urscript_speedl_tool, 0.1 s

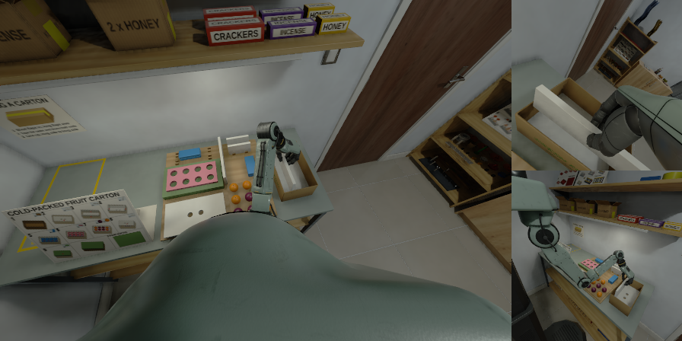R 147 697 523, -5 100 -1, 96 5 29, 10, tips 19 37 149, 27 66 150, 5 67 149, -16 64 145. Base. Head -12 57. Camera 871, 0 84 54, 100 0 0

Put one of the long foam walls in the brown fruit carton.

speedl(in_tool([-0.001, 0.004, 0.084, 0.00, 0.00, 0.00]), a=5)
rq_move(255)
set_thumb([0.000, 0.000, 0.000])
set_index([0.000, 0.000, 0.000])
set_middle([0.000, 0.000, 0.000])
set_ring([0.000, 0.000, 0.000])
set_base([0.000, 0.000, 0.00])
set_head([0.00, 0.00])
